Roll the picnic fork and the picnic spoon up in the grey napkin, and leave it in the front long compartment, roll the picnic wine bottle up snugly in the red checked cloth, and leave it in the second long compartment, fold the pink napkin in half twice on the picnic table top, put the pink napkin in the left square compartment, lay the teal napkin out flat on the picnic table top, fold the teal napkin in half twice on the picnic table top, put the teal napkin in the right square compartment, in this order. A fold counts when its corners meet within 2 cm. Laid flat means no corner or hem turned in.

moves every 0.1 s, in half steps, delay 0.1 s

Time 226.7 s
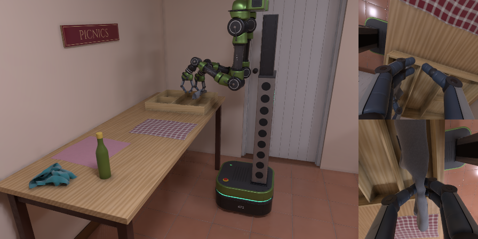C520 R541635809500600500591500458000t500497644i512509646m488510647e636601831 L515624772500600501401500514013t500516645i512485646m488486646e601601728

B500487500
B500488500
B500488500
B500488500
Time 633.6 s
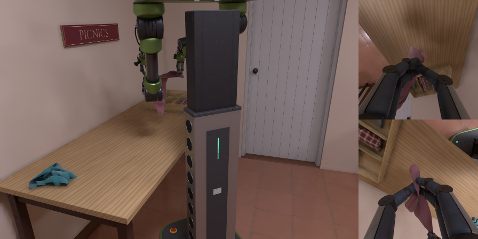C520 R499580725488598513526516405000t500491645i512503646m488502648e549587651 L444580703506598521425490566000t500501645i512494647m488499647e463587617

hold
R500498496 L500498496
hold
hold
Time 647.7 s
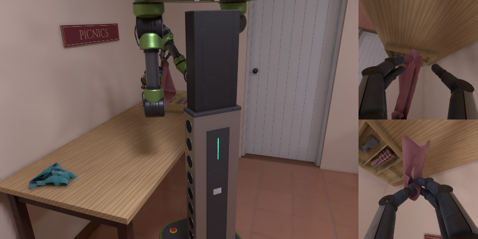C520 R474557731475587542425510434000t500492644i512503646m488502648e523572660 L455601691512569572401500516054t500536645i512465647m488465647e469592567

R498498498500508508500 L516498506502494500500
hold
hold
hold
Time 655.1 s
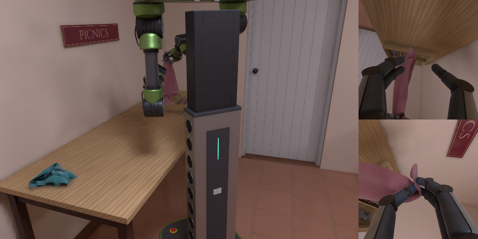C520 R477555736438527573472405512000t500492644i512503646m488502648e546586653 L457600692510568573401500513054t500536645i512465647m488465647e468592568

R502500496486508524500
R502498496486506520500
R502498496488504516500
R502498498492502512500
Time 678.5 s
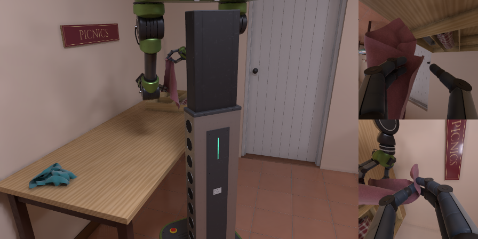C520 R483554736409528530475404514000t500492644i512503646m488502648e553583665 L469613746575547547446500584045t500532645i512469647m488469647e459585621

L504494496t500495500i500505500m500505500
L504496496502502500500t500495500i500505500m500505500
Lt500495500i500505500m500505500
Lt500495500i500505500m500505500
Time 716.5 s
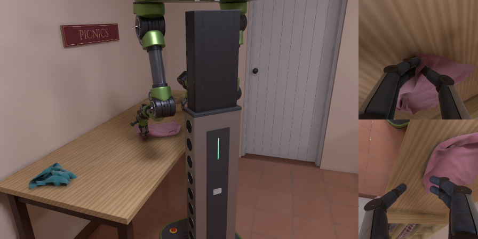C520 R514638694481597516404484478045t500468645i512530647m488531647e571594624 L438665657495596528444474579000t500505646i512496647m488494648e480588552

R484500494508512506500t500505500i500494500m500495500
R478502492510518510500t500502500i500499500m500499500
R472504488512522514500t500507498i500495499m500495499
R466508486514526516500t500502500i500499500m500498500
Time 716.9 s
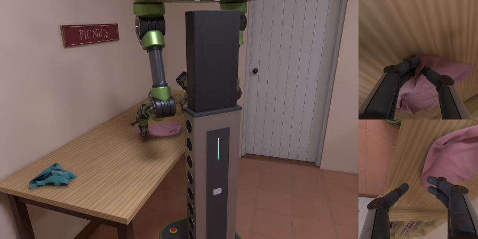C520 R510639693478595522403481486036t500473645i512526647m488526647e571594624 L438665657495596528444474579000t500505646i512496647m488494648e480588552

R464510484514530518500t500505499i500495499m500496499
R462512484512532520500t500499500i500501500m500500501
R464516482510534522500t500499500i500501500m500501500
R466518480506534522500m500501500
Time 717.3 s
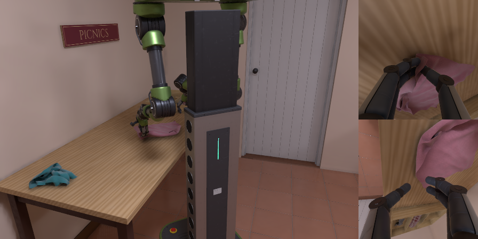C520 R504640691474590534404471501032t500475645i512524646m488524647e572594623 L438665657495596528444474579000t500505646i512496647m488494648e480588552

R470522476504536520500
R474524474502536520500
R478526474502536518500
R482526474500536518500
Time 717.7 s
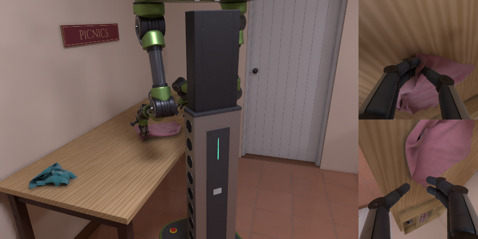C520 R499644688472586542410461520033t500475645i512524646m488524646e573594623 L438665657495596528444474579000t500505646i512496647m488494648e480588552

R482524476498538518500
R482524478498538518500
R480520480496538518500
R480518480494536518500
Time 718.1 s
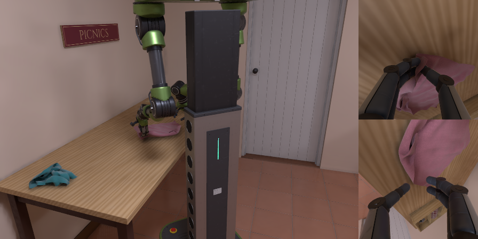C520 R495649684473584548421452539033t500475645i512524646m488524646e572594623 L438665657495596528444474579000t500505646i512496647m488494648e480588552

R476516480492536518500
R474514480492536518500
R472516478490536516500
R468518476488536516500
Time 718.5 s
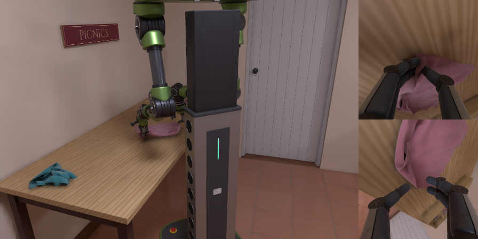C520 R491651681475583550436447556033t500475645i512524646m488524646e571594624 L438665657495596528444474579000t500505646i512496647m488494648e480588552

R466520474486534516500
R462524472482530516500
R456534475480524514500
R454544479478518514500
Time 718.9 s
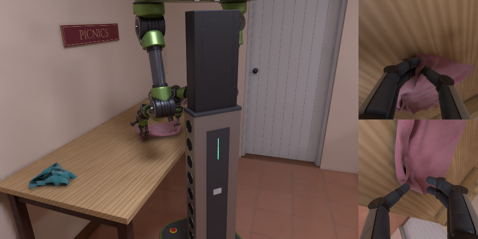C520 R484656677476585547453448571033t500475645i512524646m488524646e567594626 L438665657495596528444474579000t500505646i512496647m488494648e480588552

R460552490480514508500
R470552504482512504500
R482546512486510502500
R492534512490508500500
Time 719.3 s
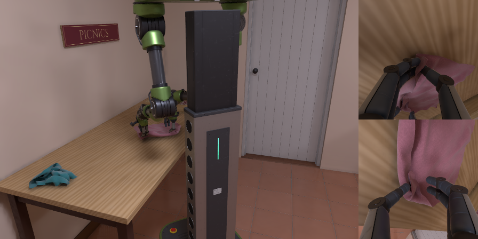C520 R479664677477589540461454580033t500475645i512524646m488524646e560593630 L438665657495596528444474579000t500505646i512496647m488494648e480588552

R498520508
hold
hold
hold
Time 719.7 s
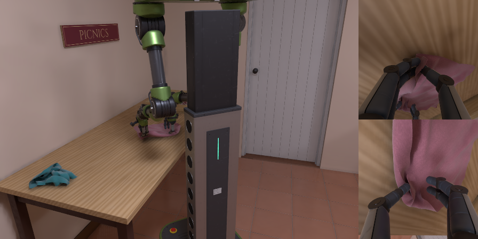C520 R478667678478590538462456582033t500475645i512524646m488524646e559593631 L438665657495596528444474579000t500505646i512496647m488494648e480588552

hold
hold
hold
hold
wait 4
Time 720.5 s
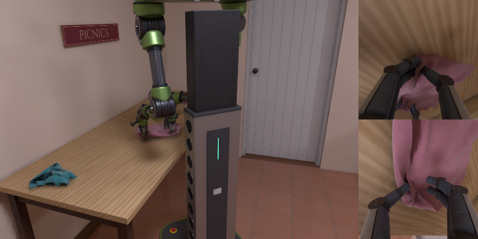C520 R478667678478590538462456581033t500475645i512524646m488524646e559593631 L438665657495596528444474579000t500505646i512496647m488494648e480588552

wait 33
R500502500496500500500
R500504500492500498500
R500506502488498496500
R500508504484498494500
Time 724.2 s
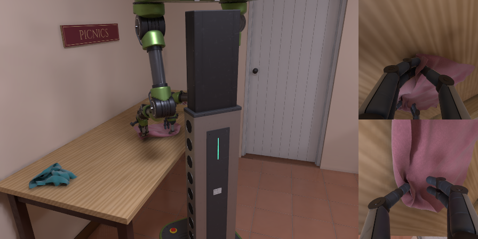C520 R478668678479591535461459583033t500475645i512524646m488524646e557592632 L438665657495596528444474579000t500505646i512496647m488494648e480588552

R498510506482498492500
R498510506482500492500
R498510502484500492500t500500501
R500506502486500494500
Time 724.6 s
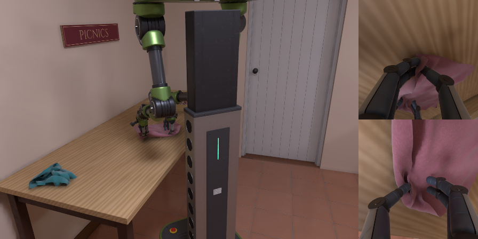C520 R478670679482595525459470586033t500475645i512524646m488524646e552591636 L438665657495596528444474579000t500505646i512496647m488494648e480588552

R500504500
hold
Rt500499500
R502500500
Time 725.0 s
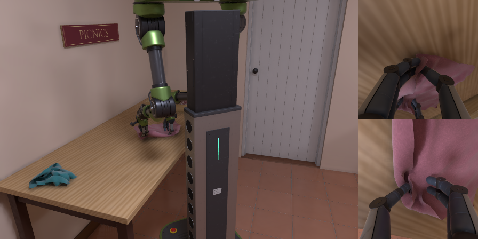C520 R477670679484596521459474587032t500475646i512524646m488524646e550590637 L438665657495596528444474579000t500505646i512496647m488494648e480588552

hold
hold
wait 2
R504500496t500505500i500496500m500496500
R504500494
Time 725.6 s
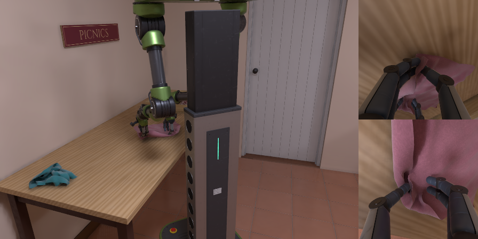C520 R477670679484596521459474587032t500475646i512524646m488524646e550590637 L438665657495596528444474579000t500505646i512496647m488494648e480588552

R506502492t500505500i500496500m500496500
R506502490498498500500t500505500i500496500m500496500
R506502488t500505500i500496500m500496500
R506502488t500505500i500496500m500496500
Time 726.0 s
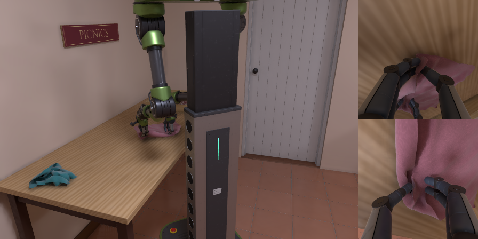C520 R478671678484596521459474587021t500482645i512520646m488520646e551591637 L438665657495596528444474579000t500505646i512496647m488494648e480588552

R506502490t500505500i500496500m500496500
R506502492t500505500i500496500m500496500
R504500494t500505500i500496500m500496500
Rt500505500i500496500m500496500
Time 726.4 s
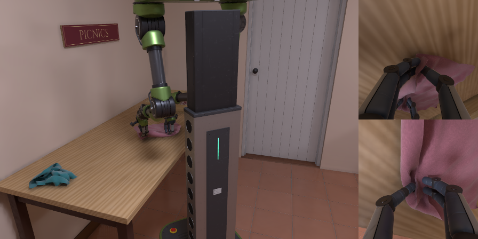C520 R479671676484597520458475587010t500488645i512515646m488515646e551591636 L438665657495596528444474579000t500505646i512496647m488494648e480588552

Rt500505500i500496500m500496500
R502498498t500505500i500495500m500495500
Rt500505500i500495500m500495500
Rt500505500i500495500m500495500
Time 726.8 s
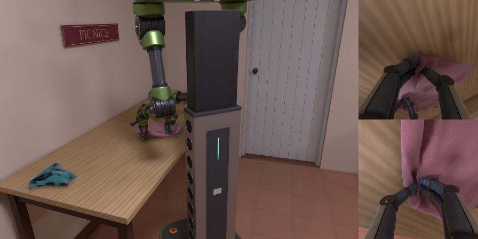C520 R479671676484597520458475587000t500494645i512510646m488510646e552591636 L438665657495596528444474579000t500505646i512496647m488494648e480588552

Rt500504500i500495500m500495500
Ri500495500m500495500
Ri500495500m500493499
Ri500494500m500492499
Ri500498499m500496498
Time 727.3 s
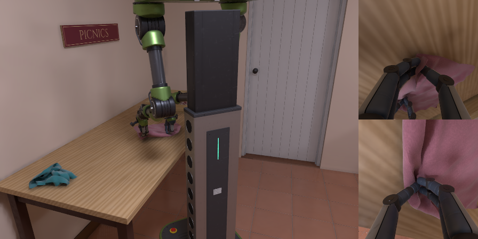C520 R479671676484597520458475587000t500495647i512505647m488507648e552591636 L438665657495596528444474579000t500505646i512496647m488494648e480588552

Rt500512495i500493497m500491496
Rt500519490i500488493m500485492
Rt500523487i500484492m500481491
Ri500485492
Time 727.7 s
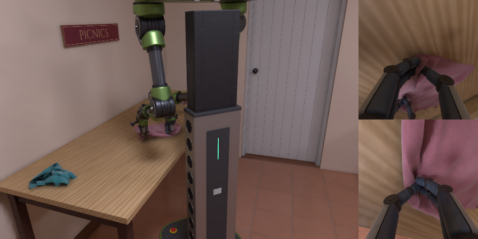C520 R479671676484597520458475587000t500497646i512502646m488508648e552591636 L438665657495596528444474579000t500505646i512496647m488494648e480588552

hold
Rt500520488
hold
hold
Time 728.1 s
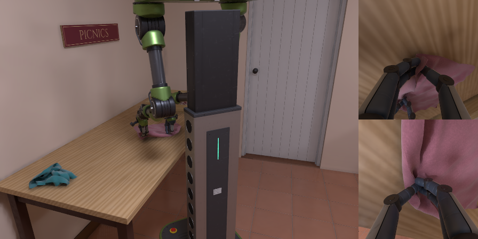C520 R479671676484597520458475587000t500498646i512502646m488508648e552591636 L438665657495596528444474579000t500505646i512496647m488494648e480588552

hold
hold
hold
hold
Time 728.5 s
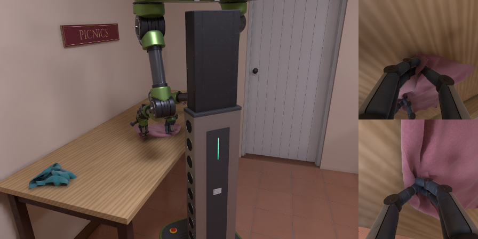C520 R479671676484597520458475587000t500498645i512502646m488508648e552591636 L438665657495596528444474579000t500505646i512496647m488494648e480588552

hold
R502500498
hold
R502502500
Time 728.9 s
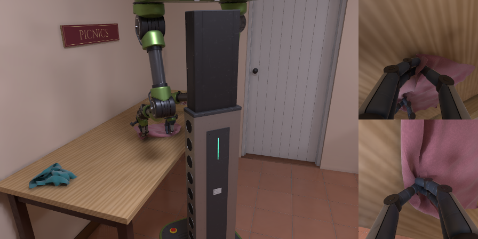C520 R479671676484597520458475587000t500498645i512502646m488508648e552591636 L438665657495596528444474579000t500505646i512496647m488494648e480588552

R506502500
R510502502498500498500
R516502502
R522502504
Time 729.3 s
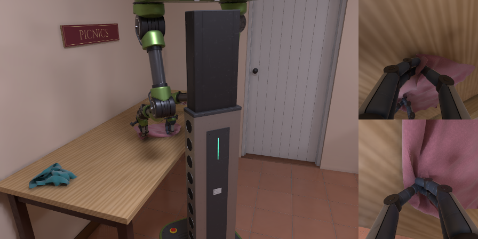C520 R480672676484597519458476587000t500498645i512502646m488508648e552591636 L438665657495596528444474579000t500505646i512496647m488494648e480588552

R528502504498500498500
R532502506
R534502504496502498500
R536502502
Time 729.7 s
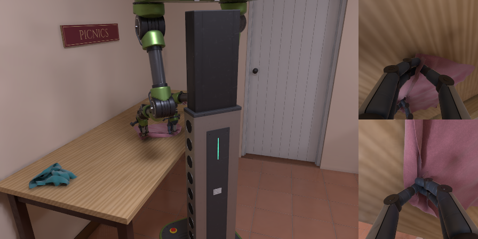C520 R485672677485597518458477588000t500498645i512502646m488508648e554591636 L438665657495596528444474579000t500505646i512496647m488494648e480588552

R536502500
R536502500498500498500
R534502498
R534502496
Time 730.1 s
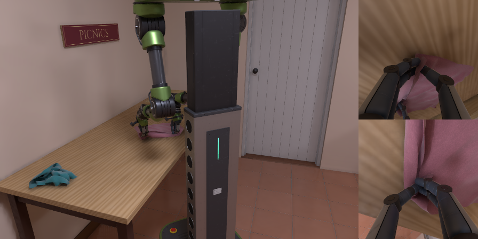C520 R490672677486598517458479588000t500498645i512502646m488508648e558592634 L438665657495596528444474579000t500505646i512496647m488494648e480588552

R536502494498500500500
R538504494
R538504494498500498500
R538506492
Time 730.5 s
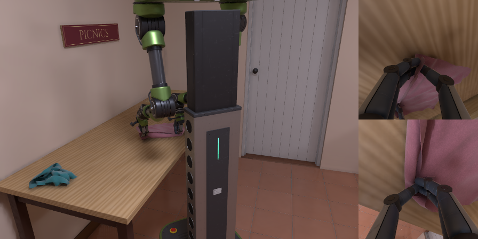C520 R495672677486598516458480589000t500499645i512502646m488508648e561593632 L438665657495596528444474579000t500505646i512496647m488494648e480588552

R538506492
R540506490
R542508490498500498500
R544508487 L498498498500500502500
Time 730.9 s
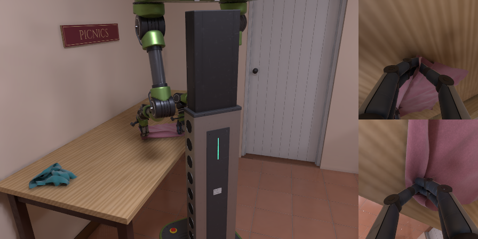C520 R500673675485598515458480589000t500499645i512502646m488508648e565593629 L438666657495596528444475579000t500504646i512496647m488492649e480588552

R544508487
R544508485498500496500
R546510485
R548510487
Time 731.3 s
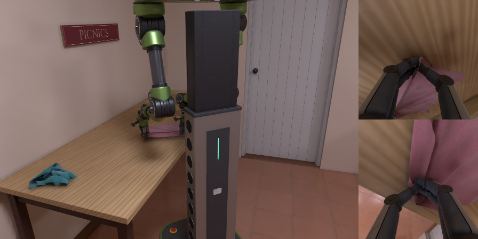C520 R505672674485598514458480589000t500500644i512503646m488507648e569594626 L439666657495596528444474579000t500503646i512495647m488490649e480588552

R548510487498500494500 Lm500523489
R544510489
R540510490 L492494498t500484490
R534510492t500517490
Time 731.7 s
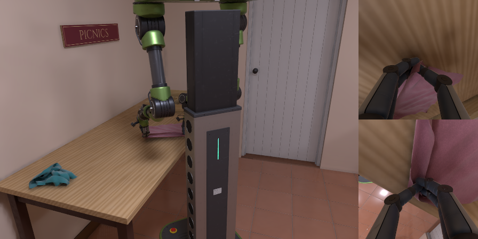C520 R508672672484598514458481589000t500500644i512503646m488507648e571594624 L439666657495596528444475579000t500498643i512494648m488487651e480588552

hold
Lt500486492
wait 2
R516510494
R506508494500502492500
